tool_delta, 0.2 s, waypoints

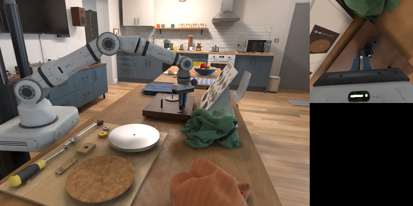R 152 339 941, 0 100 0, -85 0 -52, 9. Base. Camera 401, 1 33 94, 100 -2 0

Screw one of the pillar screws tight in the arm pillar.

R499500500500500504497 B500500500
